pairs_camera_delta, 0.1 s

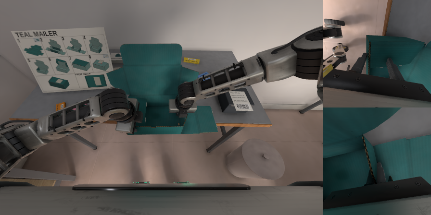R 86 29 588, 0 37 93, 100 -2 1, 2. L -106 60 484, 4 33 94, 12 -94 33, 57. Base. Head 0 56. Camera 520, 0 -56 -83

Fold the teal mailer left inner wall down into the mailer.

R: position x=+0 y=+4 z=+3 rotation rx=-0.1 ry=+0.1 rz=-0.4 grip=-2 | L: position x=-1 y=+0 z=+5 rotation rx=-3.5 ry=-0.4 rz=+0.3
